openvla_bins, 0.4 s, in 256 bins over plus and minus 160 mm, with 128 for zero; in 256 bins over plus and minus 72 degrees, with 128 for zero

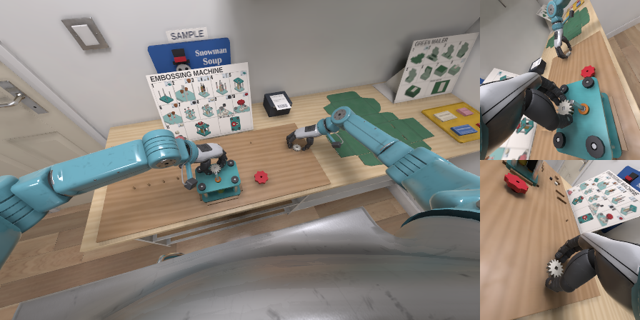R 268 -62 747, -1 53 85, -94 -28 17, 46, tips 15 17 124, 24 77 125, 7 77 125. L -85 26 549, 1 53 85, -70 61 -37, 30, tips 15 -23 124, 24 -68 125, 6 -69 125. Base. Camera 622, 0 -53 -85

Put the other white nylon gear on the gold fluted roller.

128 128 128 128 128 128 121 128 128 128 128 128 128 128 128 128 128 131 132 128 124 120 41 128 128 128 128 128 128 128 128 128 128 128 128
